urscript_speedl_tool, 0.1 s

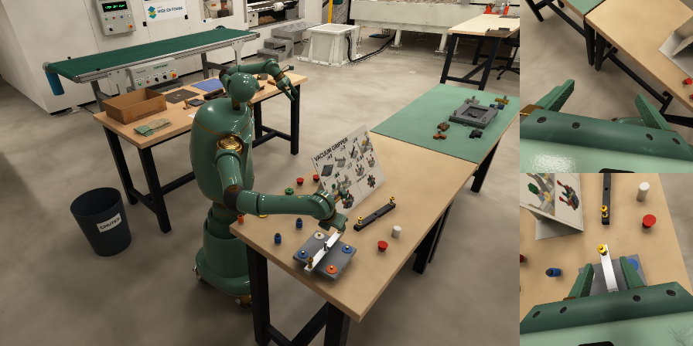R 238 815 887, 38 81 44, 75 0 -66, 48. L 167 676 1855, 60 79 -15, -25 0 -97, 110. Base. Camera 953, -2 55 84, 100 5 0

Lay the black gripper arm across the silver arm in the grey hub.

speedl(in_tool([0.205, 0.026, 0.113, -0.09, 0.05, 0.11]), a=5) # right
rq_move(144) # right
speedl(in_tool([0.000, 0.000, 0.000, 0.00, 0.00, 0.00]), a=5) # left
rq_move(0) # left
set_base([0.000, 0.000, 0.00])
